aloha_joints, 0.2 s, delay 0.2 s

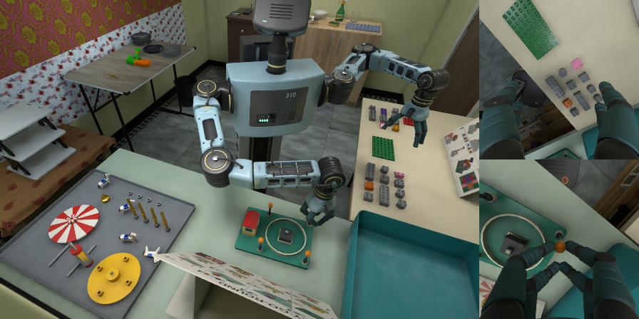R joints 74 5 -82 86 75 -93 -14, 419 71 867, -1 3 -100, -6 100 3, 12, tips 18 -13 131, 19 15 131, -19 7 130, -19 -5 131. L joints 85 142 -76 131 -79 95 14, 169 506 977, 0 -1 -100, 92 39 0, 112, tips 19 66 131, 19 -66 131, -19 -66 131, -19 66 131. Torso joints 652. Base. Camera 838 -254 1575, -72 12 -69, 16 99 1
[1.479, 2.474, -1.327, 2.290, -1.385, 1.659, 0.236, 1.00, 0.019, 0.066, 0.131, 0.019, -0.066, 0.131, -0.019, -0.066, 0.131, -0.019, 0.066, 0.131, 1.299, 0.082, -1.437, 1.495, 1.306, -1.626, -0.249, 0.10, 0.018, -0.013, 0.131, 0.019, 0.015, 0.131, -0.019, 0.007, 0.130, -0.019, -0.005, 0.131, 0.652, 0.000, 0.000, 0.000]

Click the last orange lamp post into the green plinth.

[1.479, 2.474, -1.327, 2.290, -1.386, 1.659, 0.236, 1.00, 0.019, 0.066, 0.131, 0.019, -0.066, 0.131, -0.019, -0.066, 0.131, -0.019, 0.066, 0.131, 1.291, 0.085, -1.443, 1.495, 1.300, -1.618, -0.252, 0.00, 0.018, -0.008, 0.129, 0.019, 0.008, 0.128, -0.019, 0.000, 0.128, -0.019, 0.002, 0.128, 0.652, 0.000, 0.000, 0.000]
